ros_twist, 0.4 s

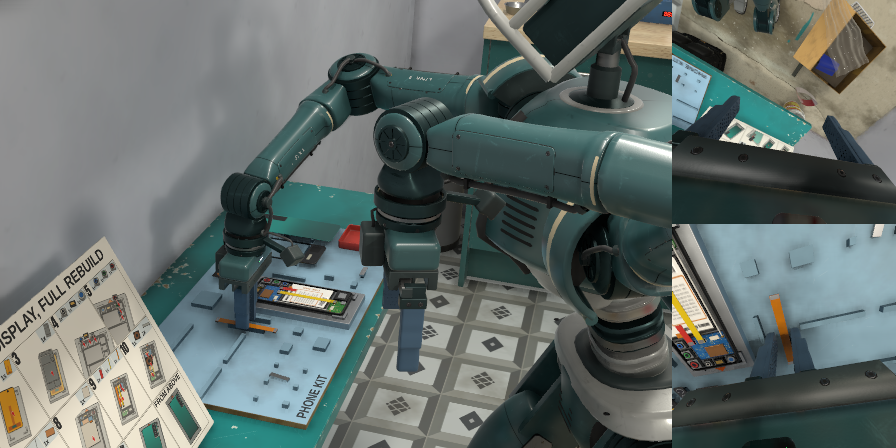R 468 -216 815, 0 0 -100, 35 94 0, 19. L 307 282 1098, 0 0 -100, 0 100 0, 110. Base. Camera 456 1147 1625, -8 -90 -43, -100 7 4

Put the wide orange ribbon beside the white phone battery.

right_twist: {linear: {x: -0.001, y: 0.002, z: -0.009}, angular: {x: 0.00, y: 0.00, z: 0.00}}
right_gripper: {position: 0.019}
left_twist: {linear: {x: 0.000, y: 0.000, z: 0.000}, angular: {x: 0.00, y: 0.00, z: 0.00}}
left_gripper: {position: 0.110}
cmd_vel: {linear: {x: 0.000, y: 0.000}, angular: {z: 0.000}}
